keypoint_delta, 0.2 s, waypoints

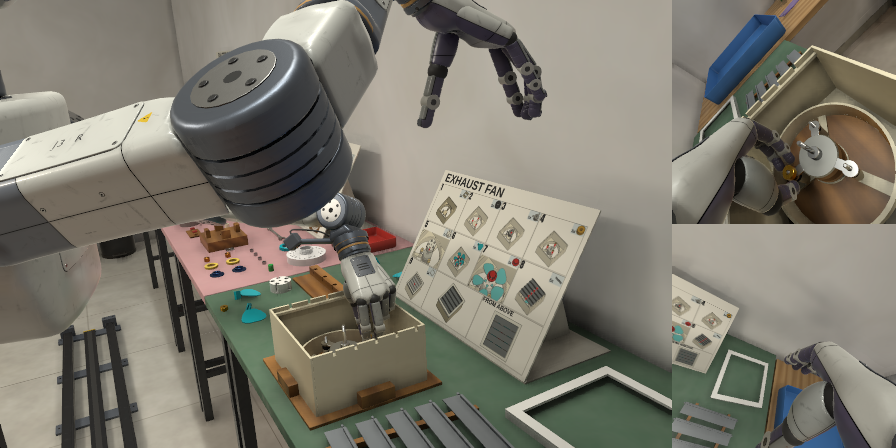R 153 86 677, 0 100 0, 98 0 17, 96, tips 15 -12 123, 21 106 124, 4 106 125, -13 107 122, -28 104 102. L 15 484 911, 6 100 -1, -31 3 95, 19, tips 15 -28 124, 24 -63 125, 6 -62 124, -10 -43 56, -22 -42 51. Base. Camera 1346, -2 29 96, 100 8 0

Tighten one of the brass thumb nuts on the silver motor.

R500500500t500500500 L494500492493500508527499517t500500500i500499500m500498501r500502506l501502505 B500500500
